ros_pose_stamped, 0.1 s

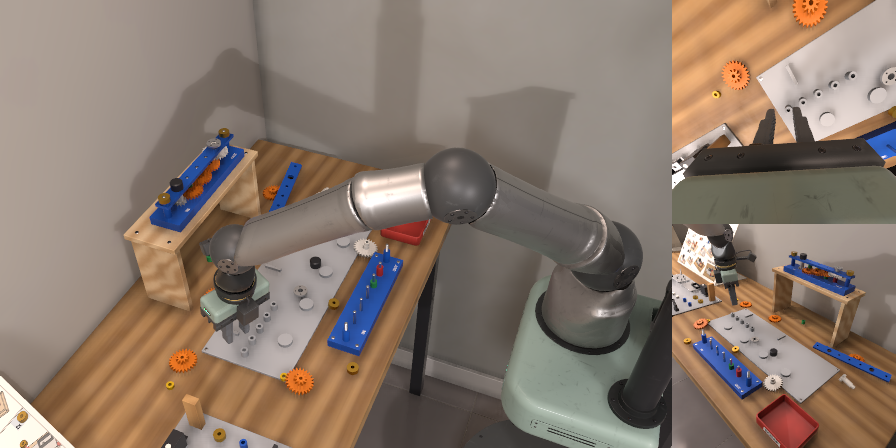R 602 273 68, 14 -3 -99, -42 -91 -3, 25. Camera 122 903 1025, 30 -67 -67, -92 -39 -2
pose: {position: {x: 0.6016, y: 0.2728, z: 0.0679}, orientation: {x: 0.974, y: -0.215, z: 0.070, w: 0.000}}
gripper: {position: 0.0247}

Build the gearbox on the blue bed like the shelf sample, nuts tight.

pose: {position: {x: 0.6374, y: 0.3219, z: 0.0577}, orientation: {x: 0.984, y: -0.155, z: 0.088, w: -0.001}}
